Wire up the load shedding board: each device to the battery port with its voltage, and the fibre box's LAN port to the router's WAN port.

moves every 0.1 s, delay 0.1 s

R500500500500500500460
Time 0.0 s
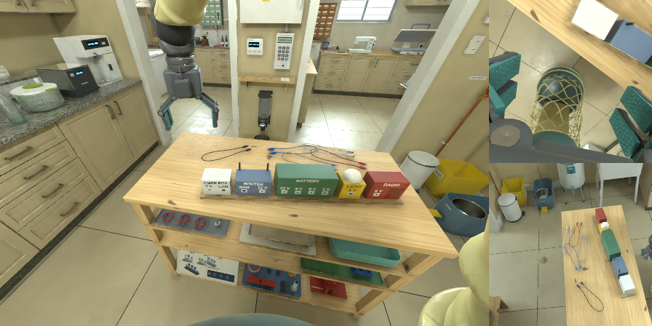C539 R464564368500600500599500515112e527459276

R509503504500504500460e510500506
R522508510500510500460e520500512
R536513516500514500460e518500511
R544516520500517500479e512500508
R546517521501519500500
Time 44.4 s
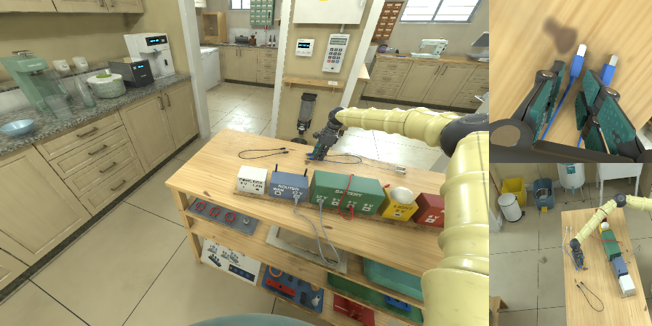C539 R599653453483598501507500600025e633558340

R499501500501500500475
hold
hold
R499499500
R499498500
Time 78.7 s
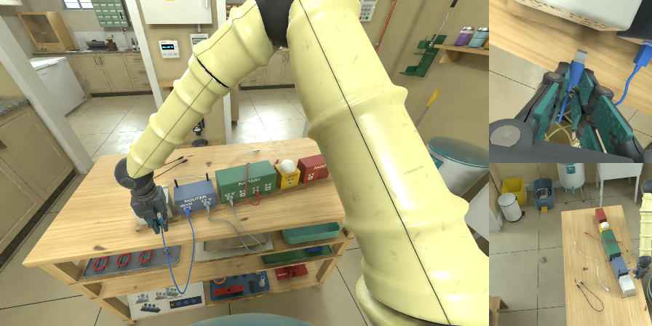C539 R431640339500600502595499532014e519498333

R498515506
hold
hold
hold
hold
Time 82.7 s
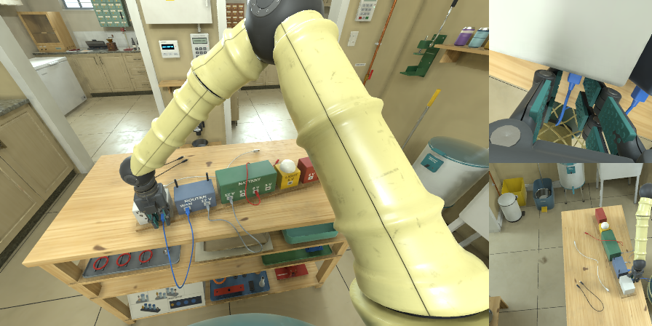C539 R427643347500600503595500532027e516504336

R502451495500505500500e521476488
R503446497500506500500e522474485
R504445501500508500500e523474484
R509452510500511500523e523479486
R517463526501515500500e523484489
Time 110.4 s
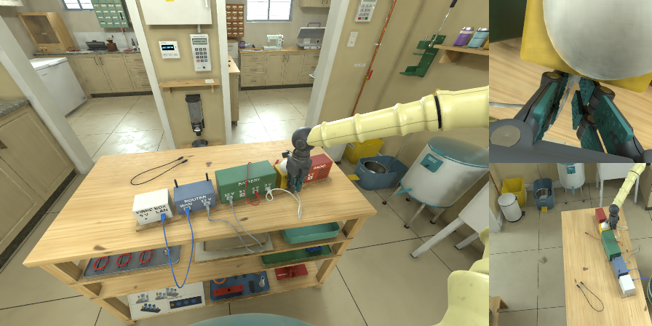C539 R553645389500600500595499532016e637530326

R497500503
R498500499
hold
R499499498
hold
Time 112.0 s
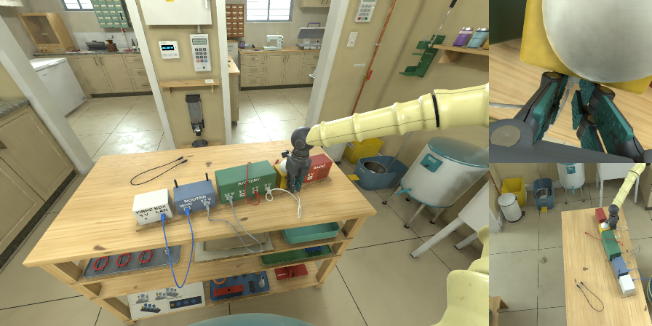C539 R552646390501600500595499532016e636529327

R498500500e506503496
R499500498
R499500498
hold
R499499498
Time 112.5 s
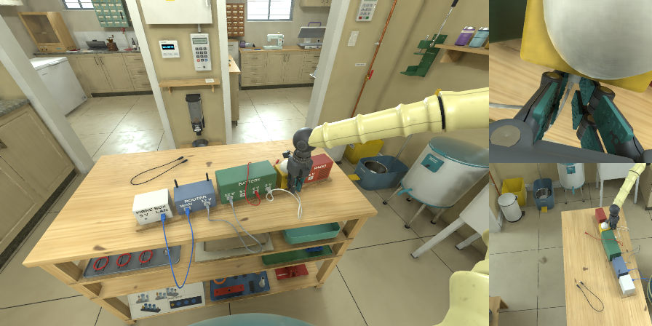C539 R553646389500600502595499532016e638530325

hold
R500499498500500500515
hold
R500499499
R499500500
hold
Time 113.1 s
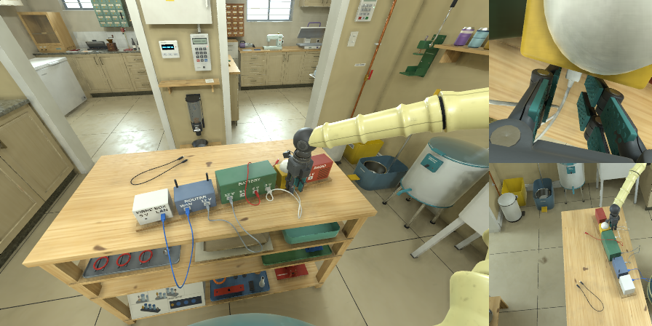C539 R553645389500600502595499532031e638530325

R499500500
hold
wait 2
R500484498500501500500
R500466495500503500500e508489485
R501454494500504500500e510486481
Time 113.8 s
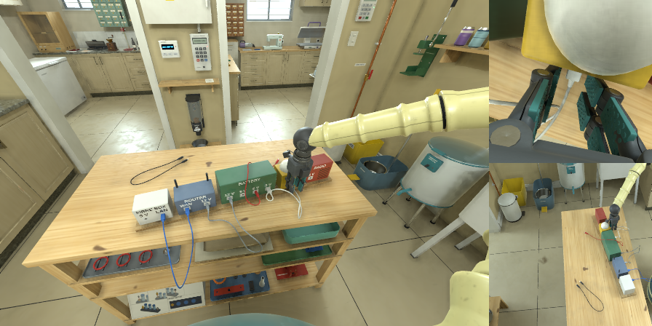C539 R553643388500600502595500532031e639528323

R502450496500505500500e508483480
R500448499500506500500e504481482
R498449502499508500519e500482486
R494454514499512499500e489481497
R490463529500517499500
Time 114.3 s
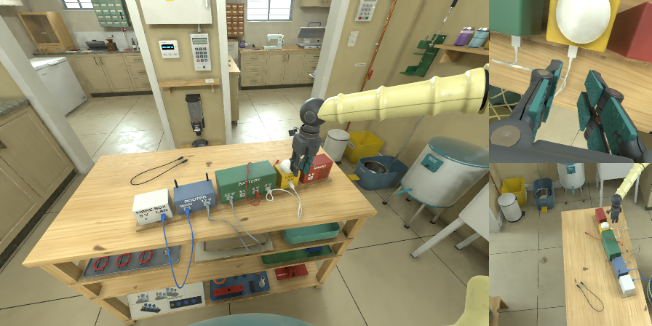C539 R553617387499600503598500521032e642520313

R486479543500520500500
R485492550500520500500e463491528
R485499552500520500500e462497532
R485501552500521500500e461499531
R485502551501521500500e461501530
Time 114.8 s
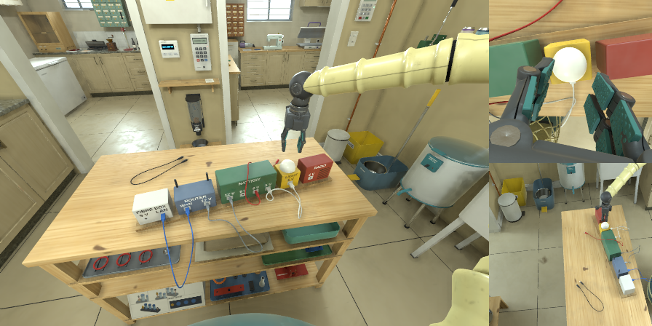C539 R547606409501600502599500486050e626513324

R485505549501520500500e461505529
R486514547501519500500e463510529
R488525544501517500500e465517530
R491539532501512500500e474521526
R493549518501507500500e483523521
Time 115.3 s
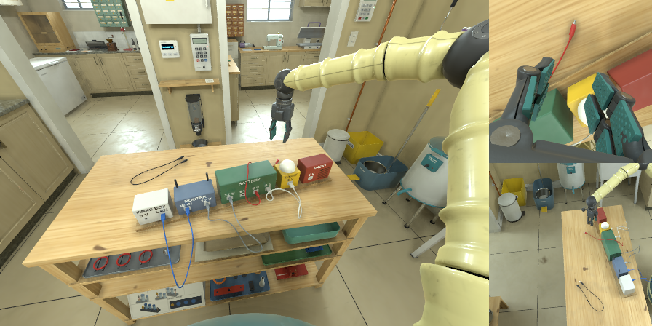C539 R539611435501600501587499451050e605517341

R497551507e491522516
R499548501502501500500e497520512
R501538499e499516509
R501527499e500512506
R502514499500500500500
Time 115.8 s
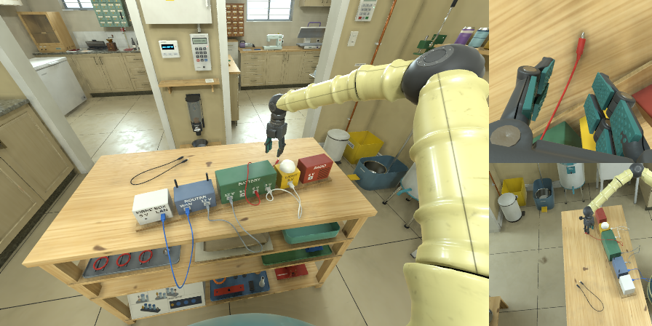C539 R537636440502600502584500445050e599528349

hold
hold
hold
R505511503500496500475
R509521507500493500500
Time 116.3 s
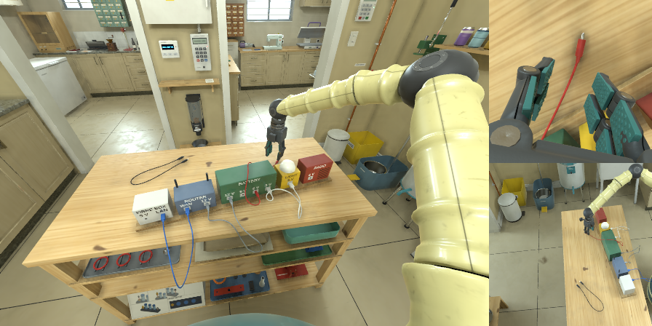C539 R538639440501600502584500445050e599530350

R511524508500493500500
R509520506501495500500
R505516502501497500500e503512504
R501513501500498500500e501511504
R500513501e498508504
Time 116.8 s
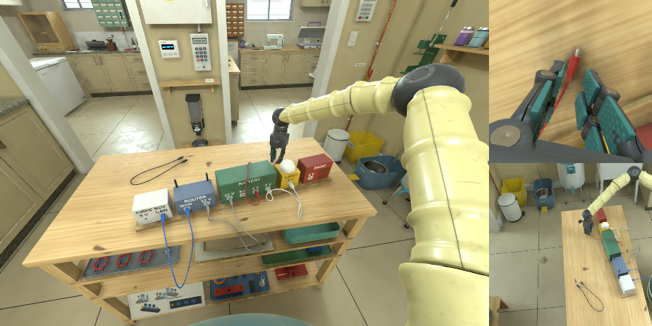C539 R543650443501600502589500454025e600537352

R499513501e498507503
R499506500
hold
R500499499501500500475
R500500500
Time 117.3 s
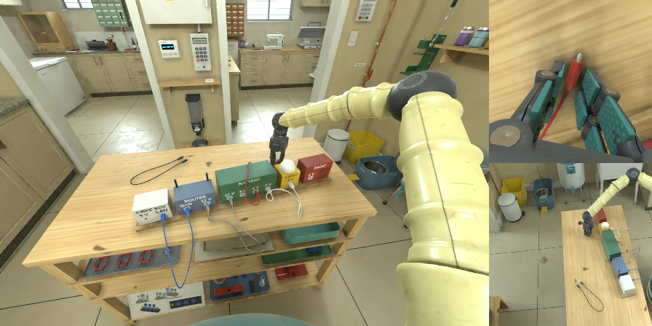C539 R543655444501600502589500455025e600540354

hold
hold
R499499500
R500493500
R500486500
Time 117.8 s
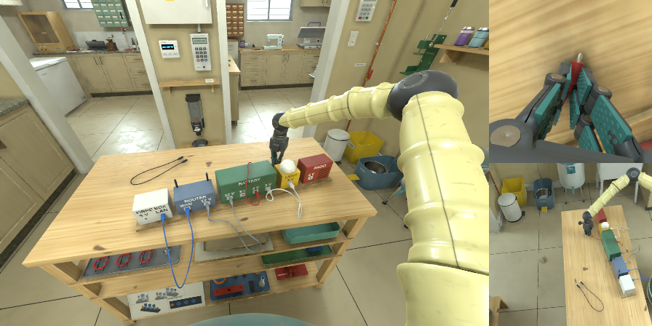C539 R543655444501600502589500455011e600540354

R500477500
R499473501e502489495
R499481501e501494498
Re500498499
hold
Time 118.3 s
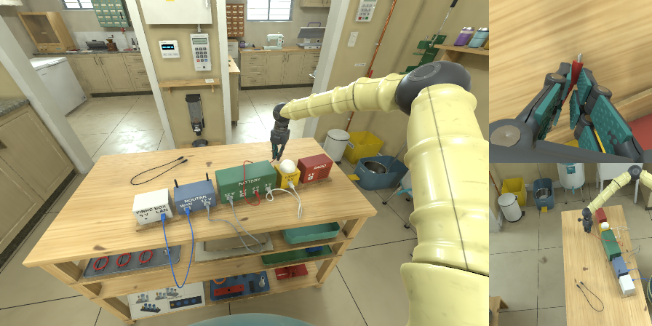C539 R543645444501600502589500455011e601535352

hold
hold
hold
R497483493500498499500
R495466485500495499500e508479488
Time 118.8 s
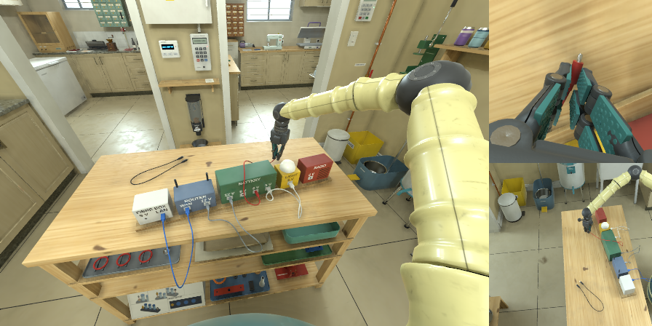C539 R543644444501600502589500455011e601535351

R494450479500493500500e514474482
R495443476499493500500e515471479
R495439475499492500500e514469477
R494438475500491500500e513469475
R494437474501492500500e513471474
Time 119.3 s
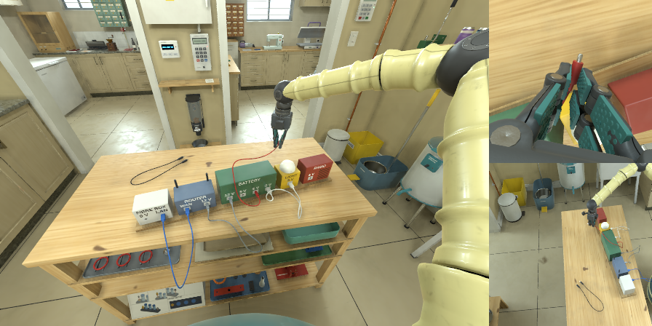C539 R540616432501600503595500468011e608520341

R493437473502492500500e513472473
R495439471503491500500e515473470
R498441469505492500500e518475467
R499441467507492500500e522477464
R499441465508492500500e524479461
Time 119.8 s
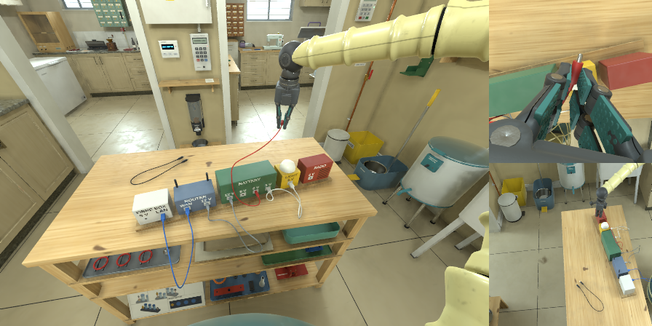C539 R538583417500599511598502483011e617505325

R500442464509492501500e524482460
R500442464509492501500e525485460
R501440465509493502500e524489461
R503442465509492502500e524493462
R510451459507490502500e532502461
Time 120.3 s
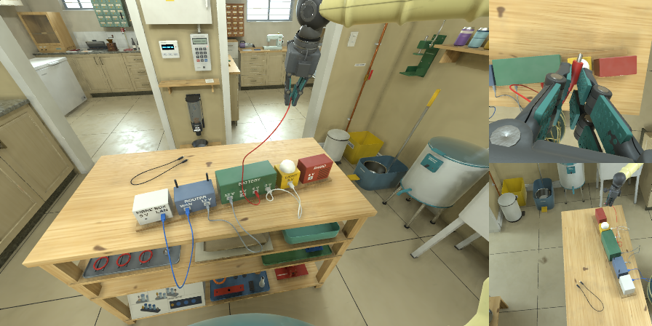C539 R538551398495596529600506498011e630496303

R520467455505490501500e538513463
R530499458499490500500
R536531464494490498500e541538483
R536550472491492497500e542556500
R536556475490493496500e539565508
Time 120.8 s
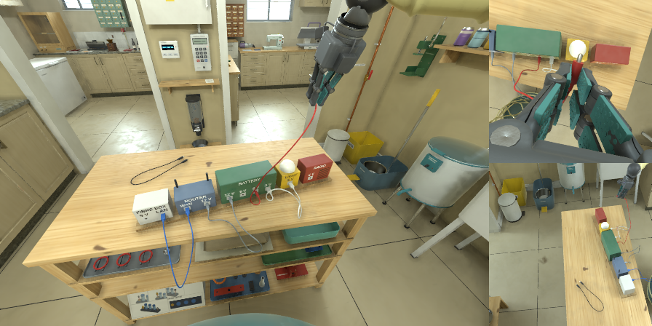C539 R552549376489595529598506517011e650506286

R536557478490494495500e532555502
R535555480490494495500e525543494
R533555482490494495500e522539491
R531556486491495495500e518536492
R528560495492495495500e513531497
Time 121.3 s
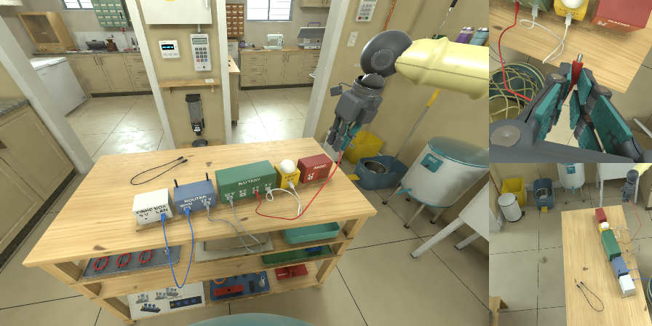C539 R571579365494599511596503527011e668534285

R523562506494496496500
R516561516496497497500
R510559525498498498500
R505556533
R502554537
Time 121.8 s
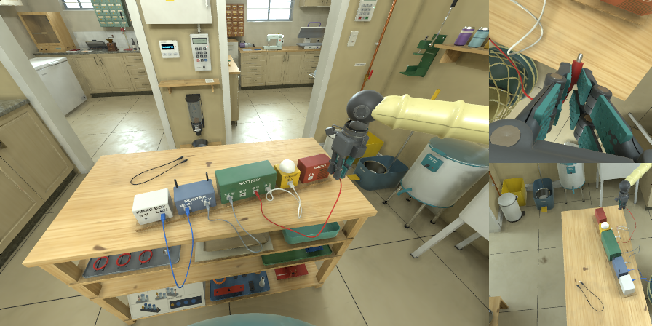C539 R581612373499600502595500533011e670545288

R500547534
R498541528
R497536522
R495533519501500500500
R494530515e489504520
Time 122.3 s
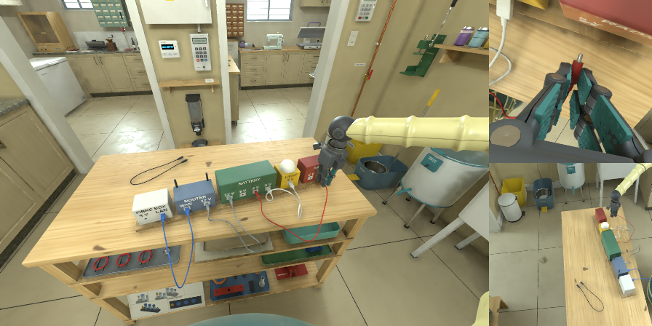C539 R581636388499600502594500533011e662543303

R495524511e492505515
R497513505e496504508
hold
R499499500
hold
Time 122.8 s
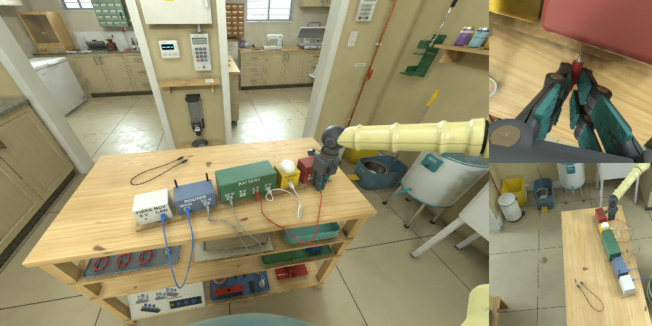C539 R579645392499600502594500533011e658545310

hold
hold
R499500504
R499500508
R498500508
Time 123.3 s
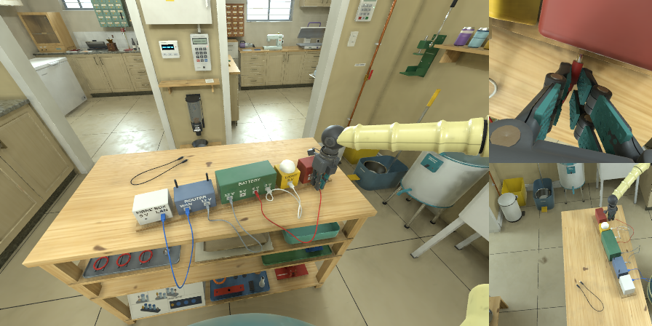C539 R579645393499600502595500533011e657544310

R498500505
R498499504
R497499505
R497499506
R497499507
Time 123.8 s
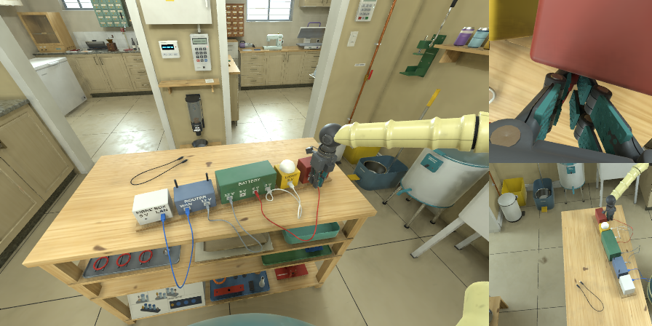C539 R578645396499600502595500533011e655543313

R496499509
R495499510
hold
hold
R499499503
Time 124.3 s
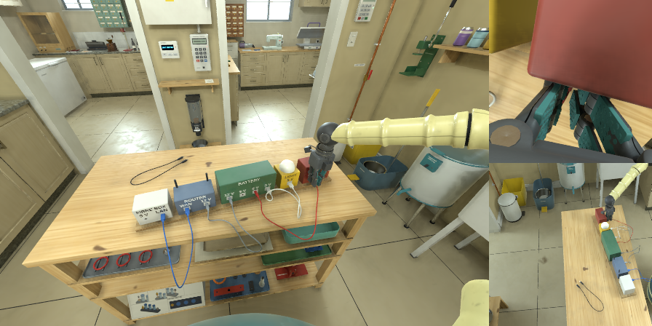C539 R577645398500600501595500533011e653542316

R499499501
R499499500
hold
R499498501501500500500
hold
R500498501501500500514
R500498501501500500513
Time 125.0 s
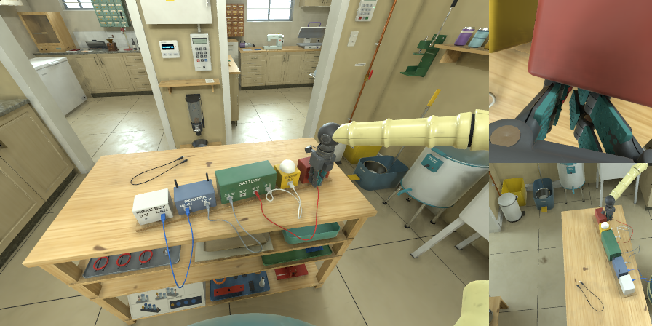C539 R578645397500600502595500532011e654542314

hold
hold
R499497499
R499483497500501500500e504498493
R499466495500503500500e506493488
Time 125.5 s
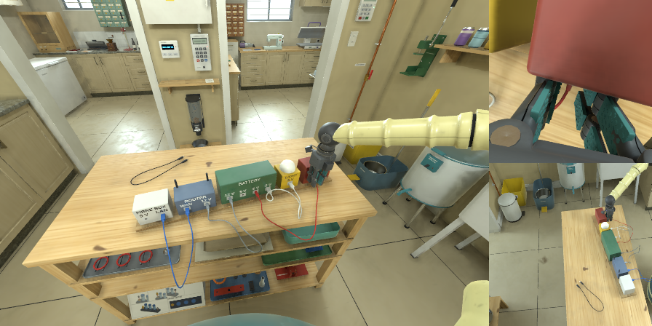C539 R578645398500600502595499532024e654542314

R500453494500505500500e507489485
R499446494500506500500e505486485
R497446496500506500500e501484488
R491447498499507500526e495480494
R475455504499509500500e483475507
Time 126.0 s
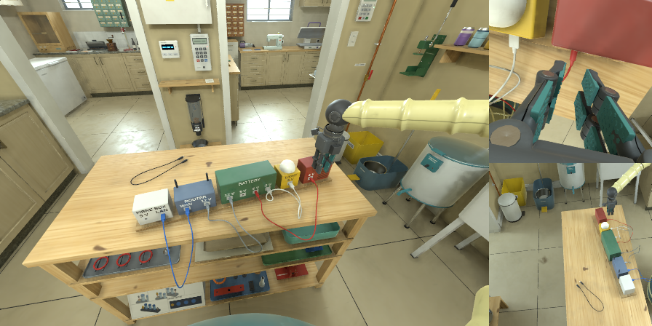C539 R578621395500600503597500524024e657536306

R459468509500510499500e471472520
R449482514500510499500e462473530
R445493516499510500500e458476534
R445499516499510501500e456481534
R445499517500510501500e455484532
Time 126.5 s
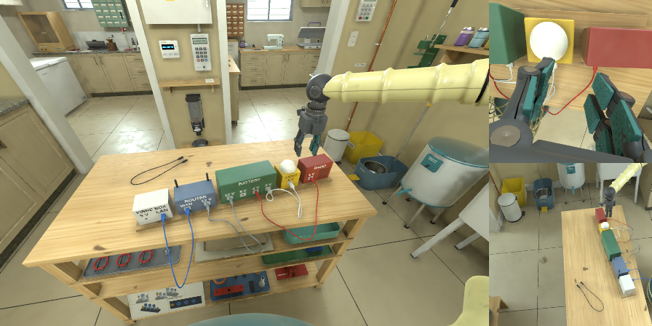C539 R557606400501600502600499506050e641523317

R445499516501509500500e455486529
R444499514501509500500e454488528
R446500513501509500500e455491526
R447501514501509501500e455493524
R446501515500510501500e452495523
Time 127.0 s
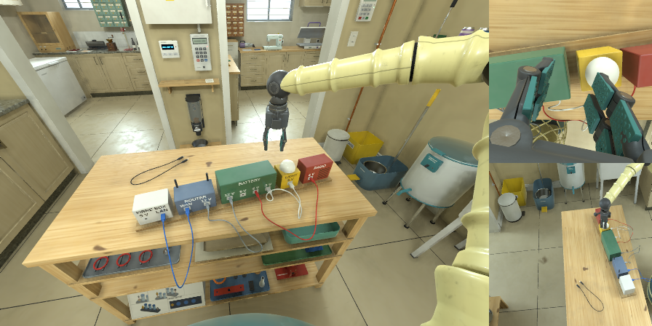C539 R527605409502600502599498488050e616515333

R443501515500510501500e449497523
R444502515501509501500e449498521
R446502515501509500500e450500518
R447503515501509500500e450504518
R447506516501509501500e450507517
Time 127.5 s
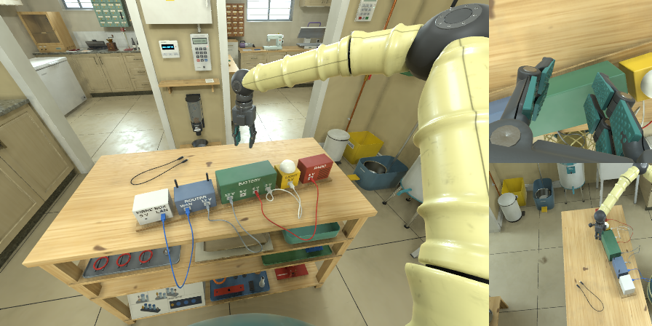C539 R498606417502600502595499470050e588513345

R446511515501509501500e449510515
R446515514501508501500e448514515
R448518513501508500500e449517514
R451521513500507500500
R453523514501507501500
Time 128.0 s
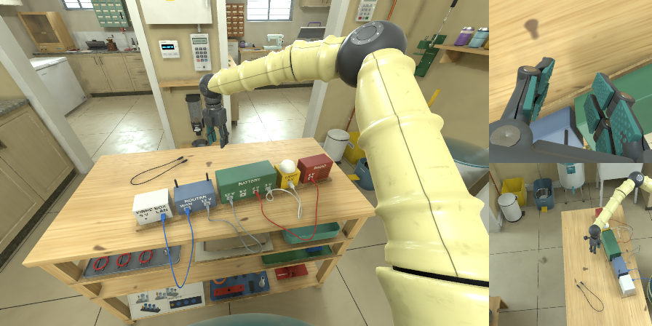C539 R469612425502600501589499455050e559520354

R453524515501507501500e452526509
R452525515501507501500e450530508
R451527515501506500500e448535506
R451526515501507500500e447537503
R452525514501507500500e447538498
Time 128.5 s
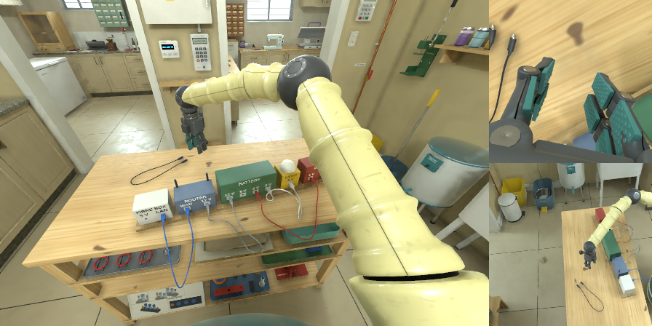C539 R442625432502600501583499444050e531536358

R454525513501506500500e447542495
R456525512502506501500
R464520511502505501500
R474513508501503500500
R487506504501502500500
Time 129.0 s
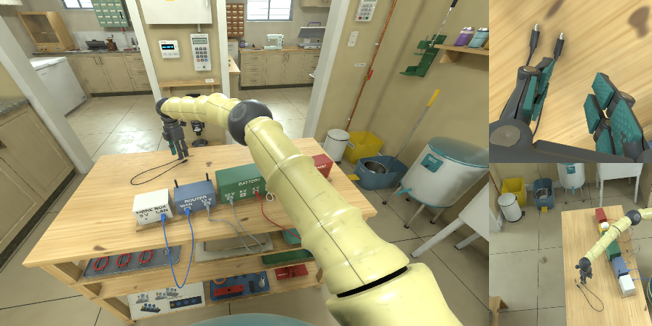C539 R418638439502600501576499435050e502559355

R496502502
hold
hold
R500500500
hold
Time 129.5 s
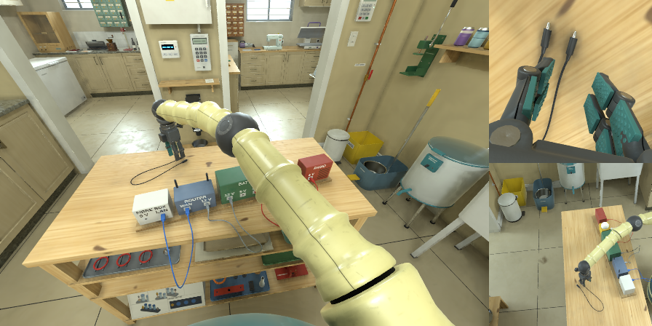C539 R415640440502600501575499433050e496564354

R502500500
R503500501
hold
hold
hold
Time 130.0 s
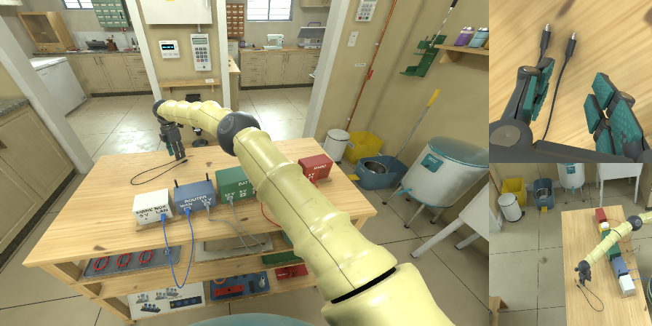C539 R415640440502600501575500433050e497563354

R502510505500500500475
R504520510
R503524511
R501520508
R500515504
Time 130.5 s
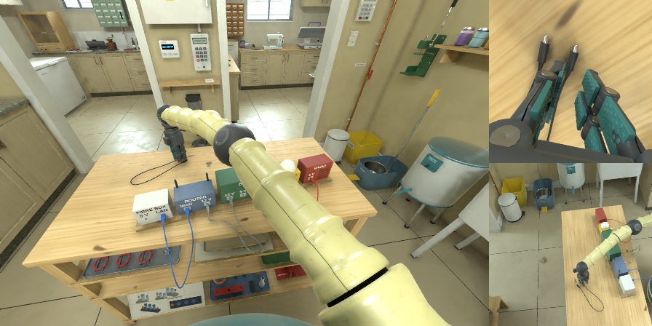C539 R417648444502600501575499433025e494571353

R500512503
R500512502
R500512501
R500507500
R500502500
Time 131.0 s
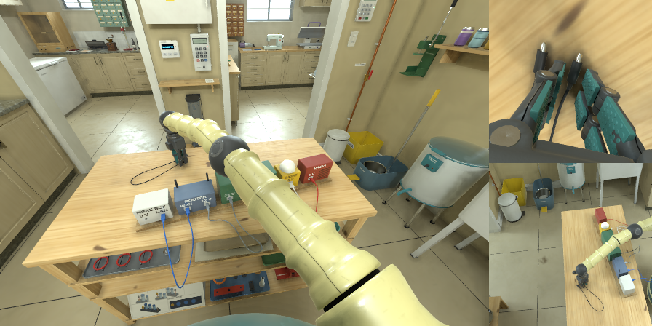C539 R417655445502600501575499433025e491579352

hold
hold
R500499500500500500475
hold
hold
hold
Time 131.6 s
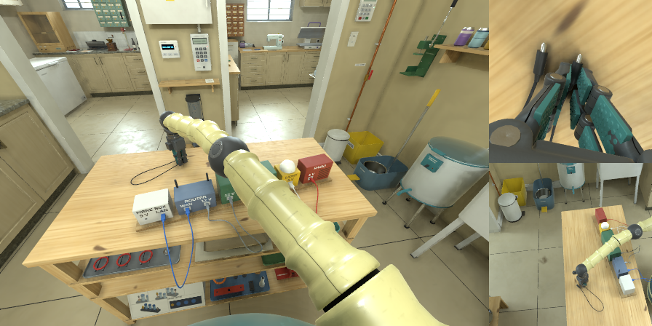C539 R417655445502600501575499433011e490580351

hold
R499494499
R499487499
R500477500
R500473500
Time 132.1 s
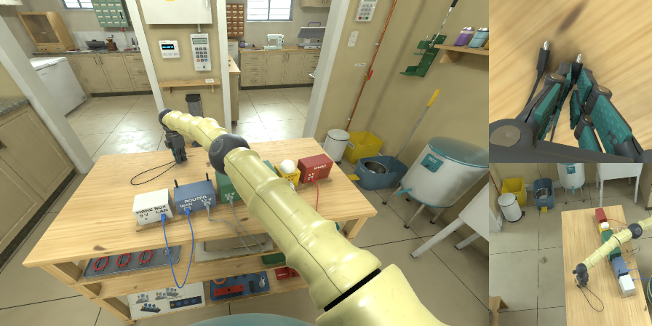C539 R417651445502600501575499433011e491578352

R500480500
hold
hold
hold
hold
